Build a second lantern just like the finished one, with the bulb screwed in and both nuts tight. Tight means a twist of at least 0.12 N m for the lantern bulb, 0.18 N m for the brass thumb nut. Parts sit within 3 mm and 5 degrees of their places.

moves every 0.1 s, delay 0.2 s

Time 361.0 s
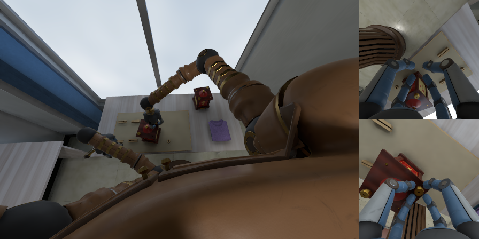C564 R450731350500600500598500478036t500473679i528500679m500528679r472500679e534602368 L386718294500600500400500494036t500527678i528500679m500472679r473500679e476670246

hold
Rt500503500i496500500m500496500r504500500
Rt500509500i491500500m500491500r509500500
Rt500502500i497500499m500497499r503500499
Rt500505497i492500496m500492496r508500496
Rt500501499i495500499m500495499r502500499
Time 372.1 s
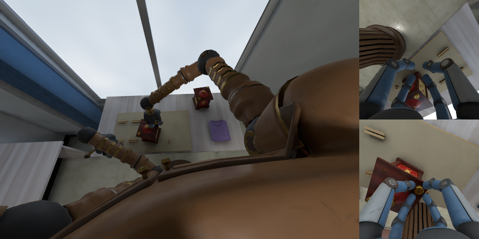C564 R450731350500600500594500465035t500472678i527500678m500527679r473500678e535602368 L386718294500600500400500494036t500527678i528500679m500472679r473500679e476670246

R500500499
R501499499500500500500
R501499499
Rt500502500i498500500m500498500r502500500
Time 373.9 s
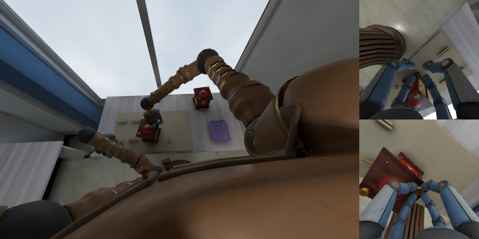C564 R450732349500600500598500482022t500479678i520500678m500521678r479500677e534602368 L386718294500600500400500494036t500527678i528500679m500472679r473500679e476670246

R501500499501514500500t500506497i490500495m499490495
R501500499501518500500
R501500499500522500500e504507498
R500500499500525500500
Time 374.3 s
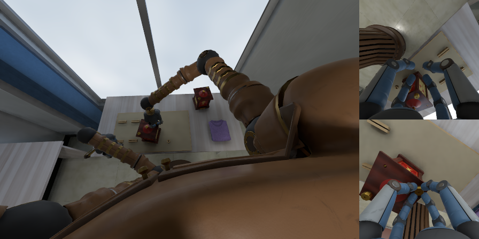C564 R450732350500600500595500469022t500479678i520500678m501521678r479500678e535603367 L386718294500600500400500494036t500527678i528500679m500472679r473500679e476670246

R500500499500527500500
R500500499500529500500
R499500498500532500500e506513496
R499500498500534500500
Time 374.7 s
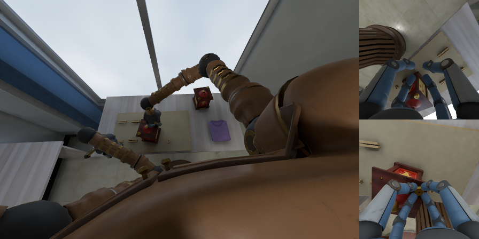C564 R450732350500600500577500437021t500480678i520500678m501521678r479501678e537607366 L386718294500600500400500494036t500527678i528500679m500472679r473500679e476670246

R499499499501536500500
R499499499501538500500i490502495m498490495r509499495
R500499499500540500500e508516493
R500499499500541500500
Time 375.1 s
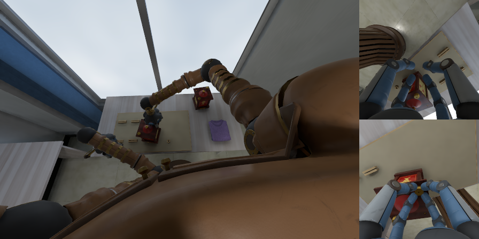C564 R450732350501600500536500407022t500480678i520500678m501521678r479501678e541613364 L386718294500600500400500494036t500527678i528500679m500472679r473500679e476670246

R500499499500542500500
R500499499501544501500
R500499499501545500500e508520488
R500499499500546500500
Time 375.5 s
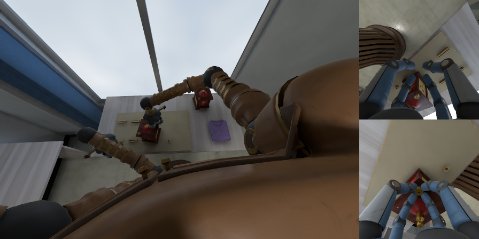C564 R450732350501600499474500404022t500479678i520500678m500521678r479500677e545621361 L386718294500600500400500494036t500527678i528500679m500472679r473500679e476670246

R500499499500547500500
R500499498501547500500e506522485
R500499499501548500500
R500499499500548500500
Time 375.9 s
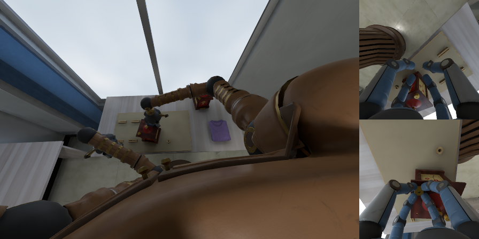C564 R450732350500600499417500444022t500479678i520500678m500521678r479500677e550631354 L386718294500600500400500494036t500527678i528500679m500472679r473500679e476670246

R500499499500548500500e504524480
R500499499501549500500
R500499499501549500500e501523478
R500499499501548500500
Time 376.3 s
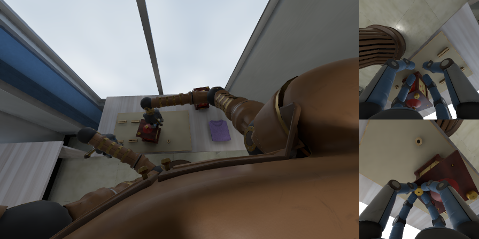C564 R450732350500600499401500514022t500480678i520500678m500521678r479500677e552642346 L386718294500600500400500494036t500527678i528500679m500472679r473500679e476670246

R500499499501548500500
R500499499500548500500e497521475
R500499499500547500500
R500499499501546500500e495518476
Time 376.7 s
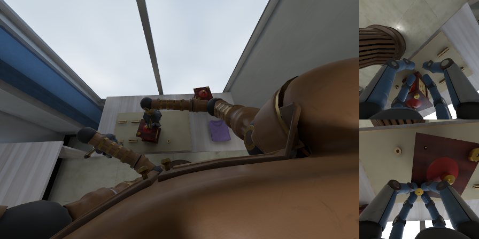C564 R450732350500600500437500578022t500479678i520500678m500520678r479500677e553653335 L386718294500600500400500494036t500527678i528500679m500472679r473500679e476670246

R500499499501545500500
R500499499501544500500e493515477
R500499499501543500500
R500499499501542500500
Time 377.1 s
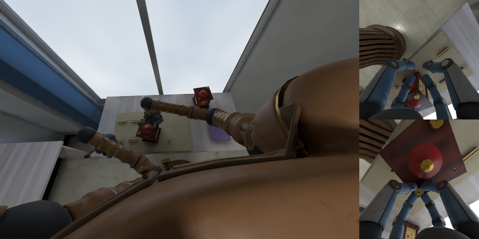C564 R450732350500600499512501599022t500479678i520500678m500520678r479500677e550663321 L386718294500600500400500494036t500527678i528500679m500472679r473500679e476670246

R501499498501540500500e492509481
R501499498501538500500
R500499498501537500500
R500499498500535500500e492506488
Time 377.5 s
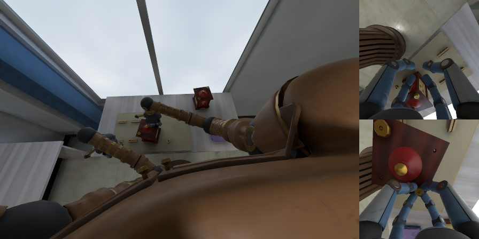C564 R450732350500600500563500577022t500479678i520500678m500520678r479500677e548667314 L386718294500600500400500494036t500527678i528500679m500472679r473500679e476670247

R500499499500532500500
R500499499501530500500
R500498498501528500500
R500498498500526500500e496501496
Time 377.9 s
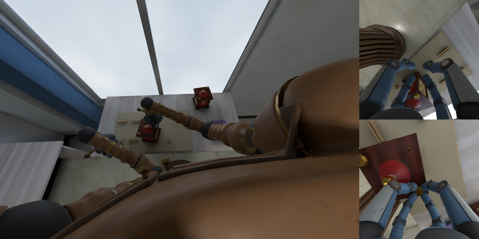C564 R450732350500600500596500528021t500480678i520501678m500521678r479500677e544670305 L386718294500600500400500494036t500527678i528500679m500472679r473500679e476670247

R500499499500523500500
R500498499501519500500
R499498499501511500500
R499499499500504500500
